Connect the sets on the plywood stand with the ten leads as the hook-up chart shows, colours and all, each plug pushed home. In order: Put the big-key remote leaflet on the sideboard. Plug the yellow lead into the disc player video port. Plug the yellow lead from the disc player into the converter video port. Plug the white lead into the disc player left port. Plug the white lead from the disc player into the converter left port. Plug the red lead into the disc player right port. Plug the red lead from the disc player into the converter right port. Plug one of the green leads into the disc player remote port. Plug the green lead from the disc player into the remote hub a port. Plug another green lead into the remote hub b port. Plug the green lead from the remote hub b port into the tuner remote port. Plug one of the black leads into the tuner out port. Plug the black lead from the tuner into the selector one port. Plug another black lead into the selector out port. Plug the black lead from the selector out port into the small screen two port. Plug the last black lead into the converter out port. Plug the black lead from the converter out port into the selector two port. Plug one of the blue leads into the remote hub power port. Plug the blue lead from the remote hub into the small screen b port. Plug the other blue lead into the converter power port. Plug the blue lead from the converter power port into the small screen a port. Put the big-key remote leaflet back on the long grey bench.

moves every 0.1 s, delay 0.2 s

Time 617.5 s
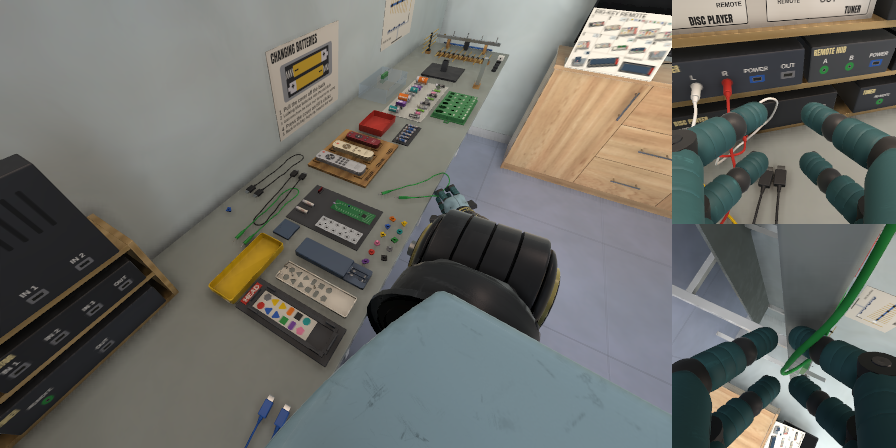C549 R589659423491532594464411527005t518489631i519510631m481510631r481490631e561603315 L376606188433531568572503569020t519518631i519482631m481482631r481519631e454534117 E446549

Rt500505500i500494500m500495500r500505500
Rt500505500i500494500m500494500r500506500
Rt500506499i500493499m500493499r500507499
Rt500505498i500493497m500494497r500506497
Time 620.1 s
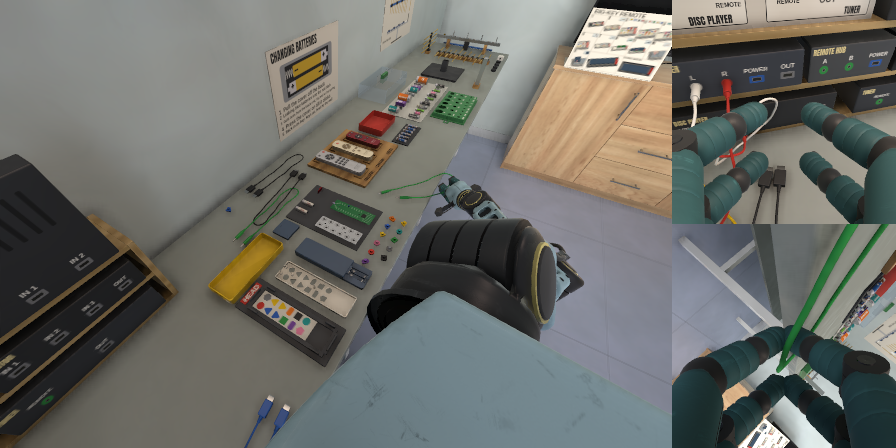C549 R591652423500551586441431542000t518495632i519506633m481505632r481495632e579593305 L376606188433531568572503569020t519518631i519482631m481482631r481519631e454534117 E446549

R493486501491499489500
R493484503490499487500
R493484503489500487500
R491483504489500486500
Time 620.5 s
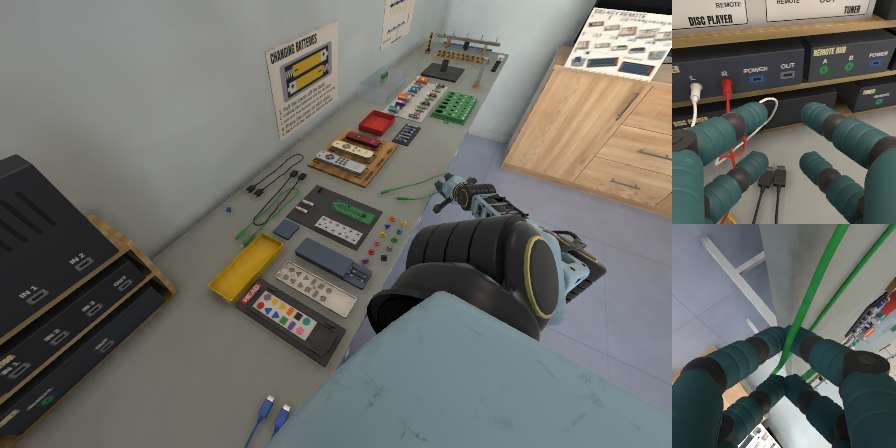C549 R587649423503559581433441546000t518495632i519506633m481505632r481495632e582590305 L376606188433531568572503570020t519518631i519482631m481482631r481519631e454534117 E446549

R490482505488499486500
R488480505488499487500
R487478505488498488500
R486477504488498489500
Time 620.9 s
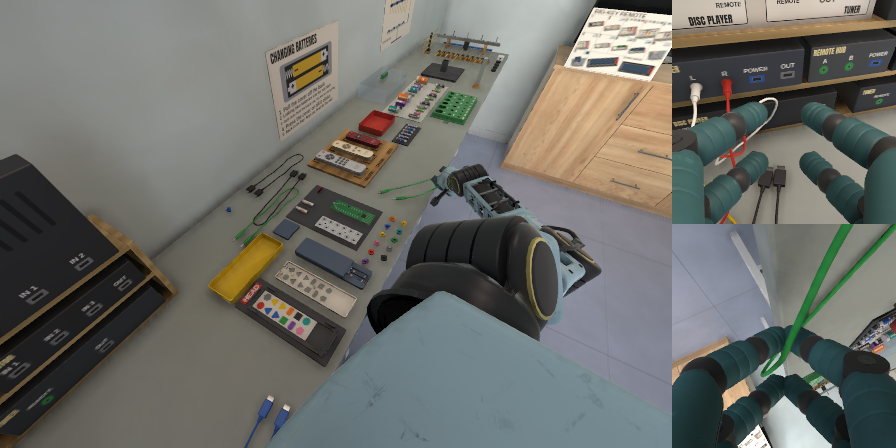C549 R584644424513568572424460552000t518495632i519506633m481505632r481495632e581588308 L376606188433531568572503570020t519518631i519482631m481482631r481519631e454534117 E446549

R485475505488497489500
R484474507488497490500
R482473509488497490500
R481471510487497490500
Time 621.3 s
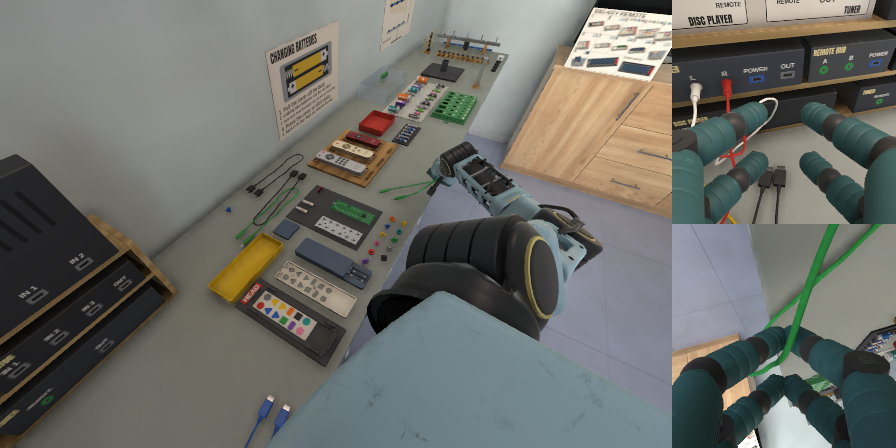C549 R581638425520574564419475554000t518495632i519506633m481505632r481495632e581584312 L376606188433531568572503570020t519518631i519482631m481482631r481519631e454534117 E446549

R480469510487497490500
R482471509489498491500
R485476507491498493500
R490484504
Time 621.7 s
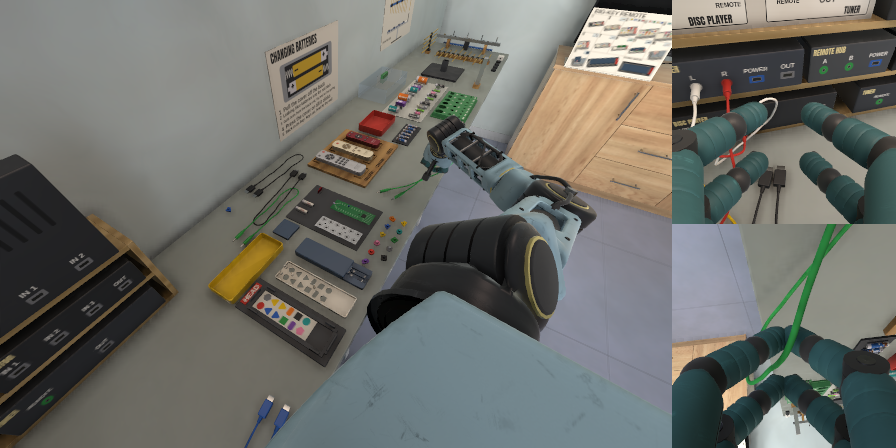C549 R574629428527580553415494553000t518495632i519506633m481505632r481495632e578575323 L376606188433531568572503570020t519518631i519482631m481482631r481519631e454534117 E446549

hold
hold
R499498500
hold
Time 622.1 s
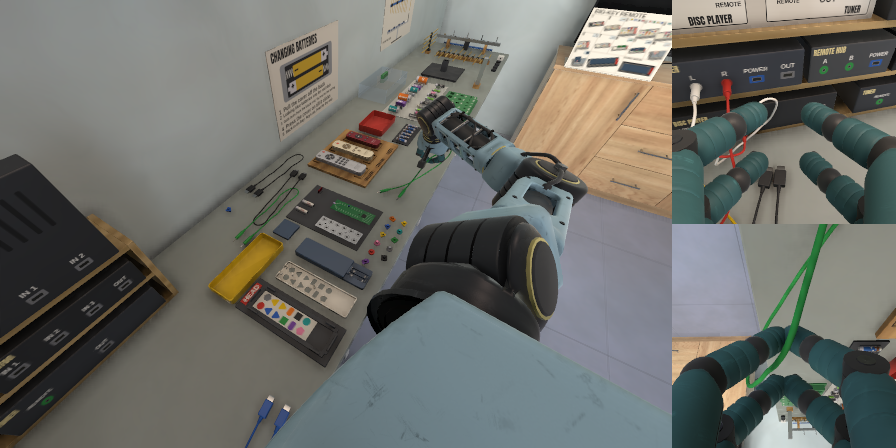C549 R572624429530582549415501552000t518495632i519506633m481505632r481495632e576572326 L376606188433531568572503569020t519518631i519482631m481482631r481519631e454534117 E446549

hold
hold
Re502491502
Re503483503
Re504478504
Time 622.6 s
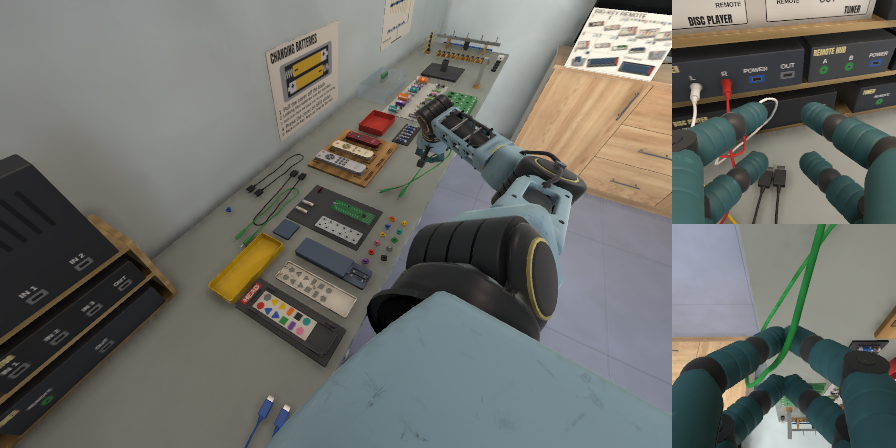C549 R571624429531582548415501552000t518495632i519506633m481505632r481495632e576572327 L376606188433531568572503569020t519518631i519482631m481482631r481519631e454534117 E446549

Re503478504
Re502479504
Re500481504
hold
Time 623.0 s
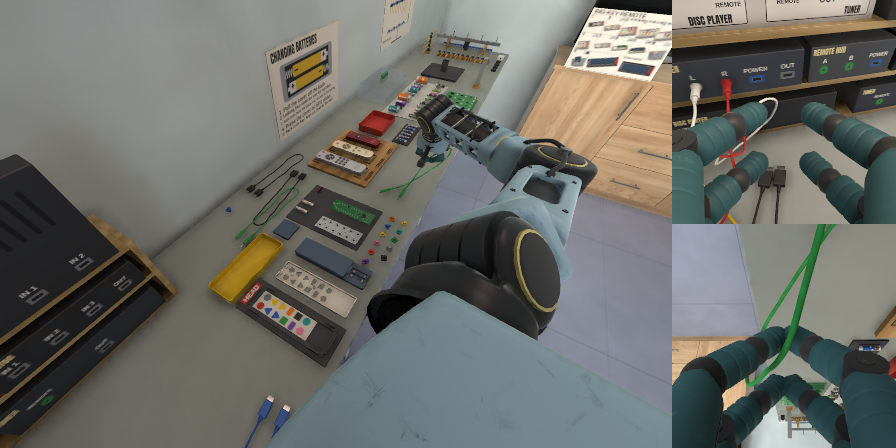C549 R571624429531582549415501552000t518495632i519506633m481505632r481495632e577566328 L376606188433531568572503569020t519518631i519482631m481482631r481519631e454534117 E446549

hold
hold
hold
hold
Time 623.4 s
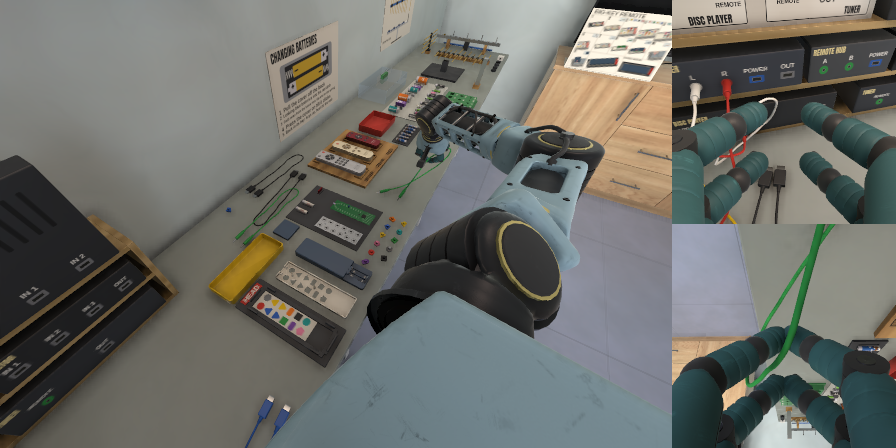C549 R571625429530582548415501552000t518495632i519506633m481505632r481495632e577562329 L376606188433531568572503569020t519518631i519482631m481482631r481519631e454534117 E446549

R498493501
R495486503500499500500e498504502
R491476505500498500500e497507502
R487467507500497500500e495508503
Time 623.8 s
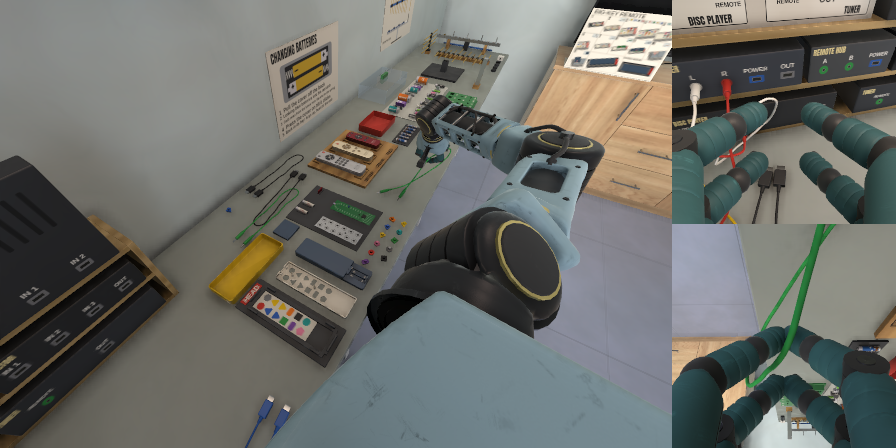C549 R571624429530582548415501552000t518495632i519506633m481505632r481495632e577562329 L376606188433531568572503569020t519518631i519482631m481482631r481519631e454534117 E446549

R485461507500497500500e494507505
R485458507500497499500e492505507
R486457507500497499500
R487457507
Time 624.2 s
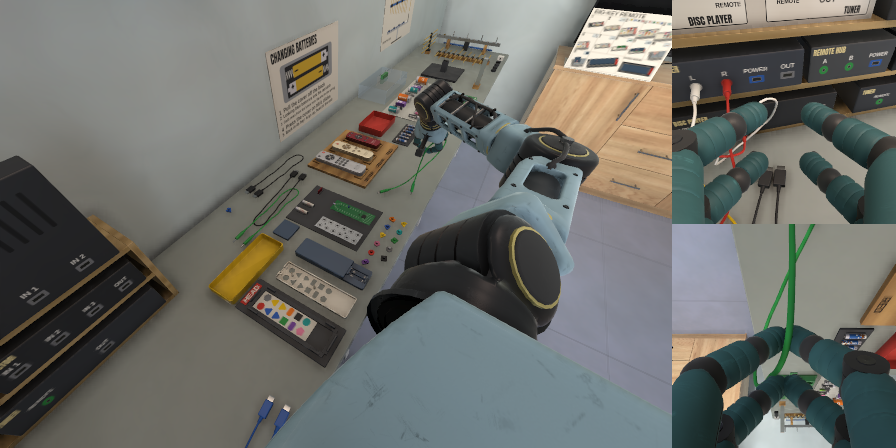C549 R567614432529582549413501549000t518495632i519506633m481505632r481495632e575564330 L376606188433531568572503570020t519518631i519482631m481482631r481519631e454534117 E446549

R487457505500498500500
R487457504500497500500
R488458503500497500500
R489458502500497499500
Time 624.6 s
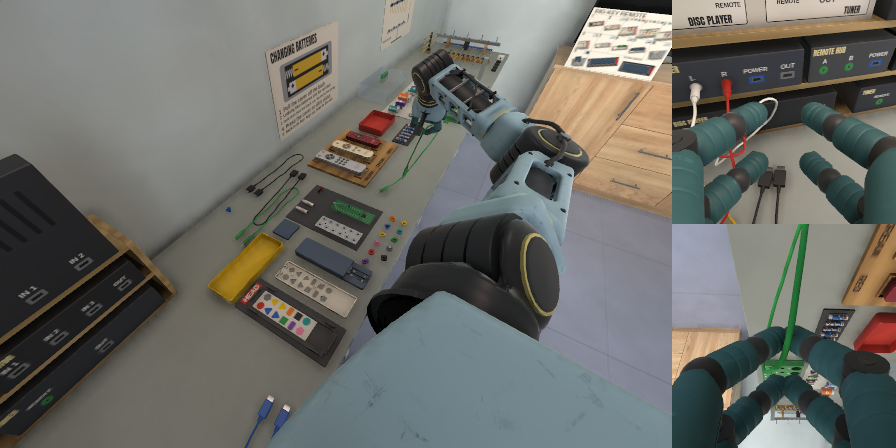C549 R563601434528582550412502547000t518495632i519506633m481505632r481495632e573562332 L376606188433531568572503569020t519518631i519482631m481482631r481519631e454534117 E446549

R489459501501496499500
R489459501502496499500
R490458501502496499500
R490456500502496499500
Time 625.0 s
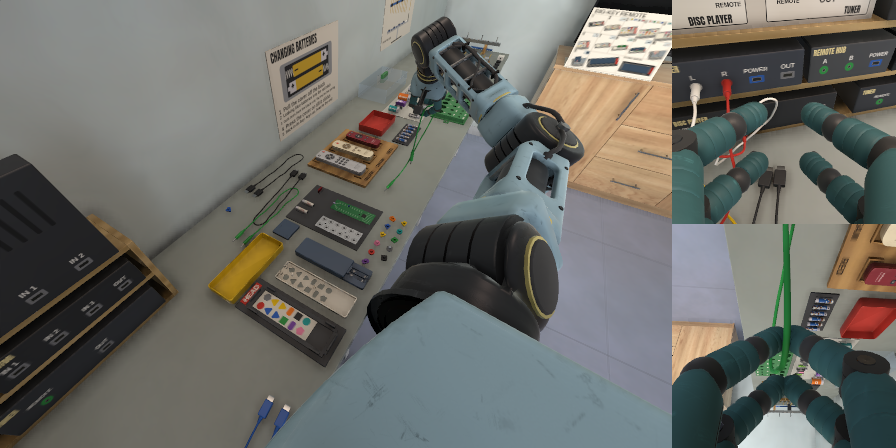C549 R559588435526582551410502544000t518495632i519506633m481505632r481495632e571559334 L376606188433531568572503570020t519518631i519482631m481482631r481519631e454534117 E446549

R491454499502496499500
R491453497503495499500
R491454495502495499500
R492455494502495499500
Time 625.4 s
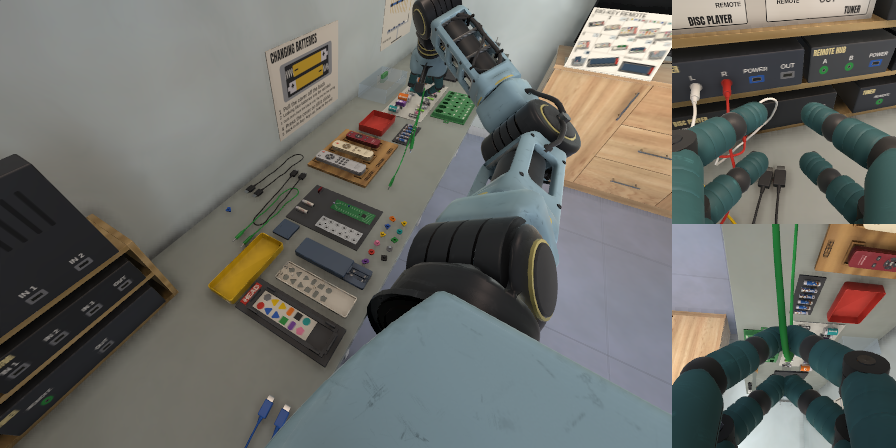C549 R556574435524581554408502539000t518495632i519506633m481505632r481495632e569555336 L376606188433531568572503570020t519518631i519482631m481482631r481519631e454534117 E446549

R492455494502496499500
R492455494503496499500
R493455493503496499500
R495457492502496499500
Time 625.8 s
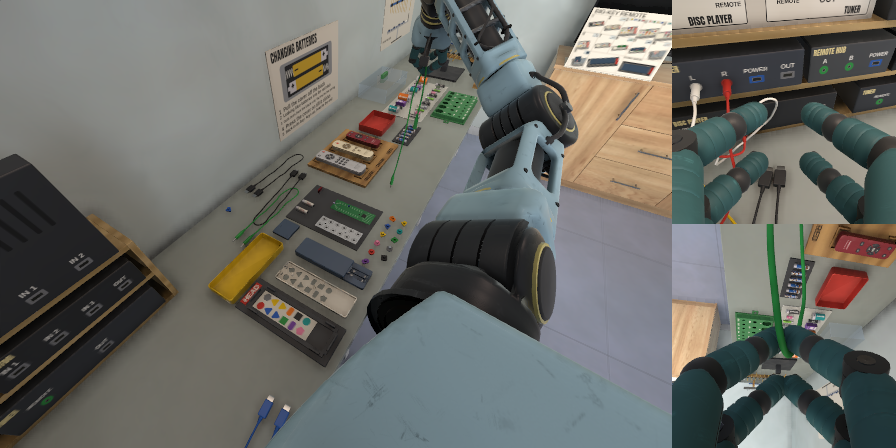C549 R553560434522579557406502534000t518495632i519506633m481505632r481495632e567551338 L376606188433531568572503570020t519518631i519482631m481482631r481519631e454534117 E446549

R496462492502496499500
R496469494
R497480496
hold
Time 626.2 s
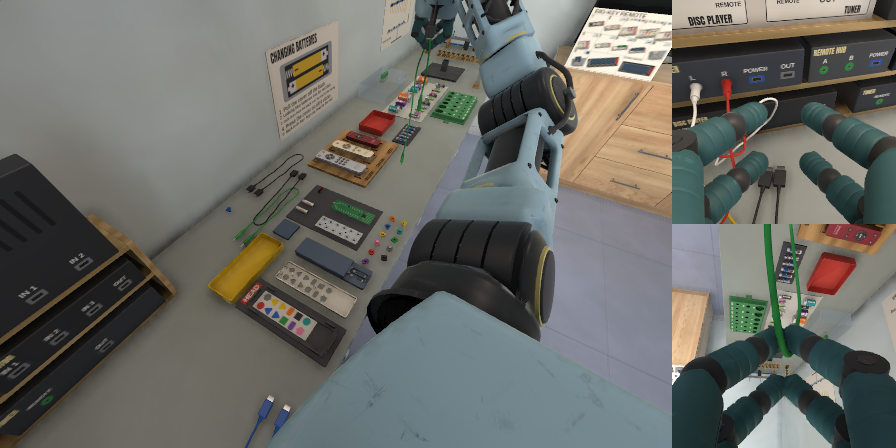C549 R551546432520578560405502530000t518495632i519506633m481505632r481495632e565546339 L376606188433531568572503570020t519518631i519482631m481482631r481519631e454534117 E446549

hold
hold
hold
hold
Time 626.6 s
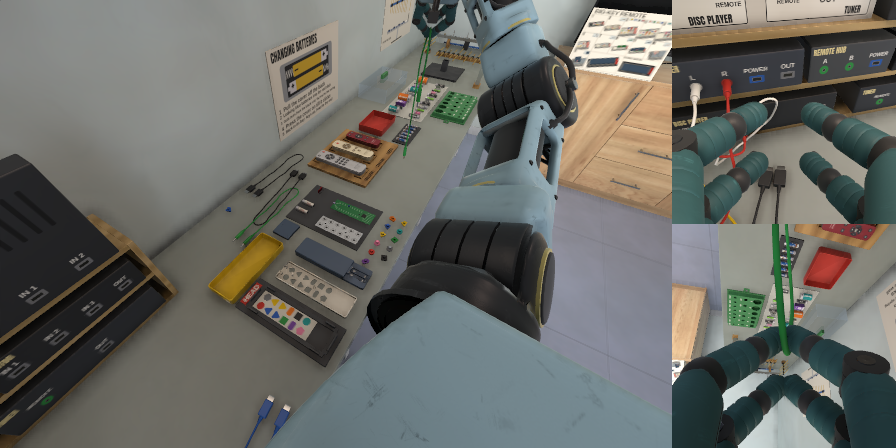C549 R550542431520577560404502529000t518495632i519506633m481505632r481495632e563544339 L376606188433531568572503569020t519518631i519482631m481482631r481519631e454534117 E446549

hold
R500499499
hold
hold
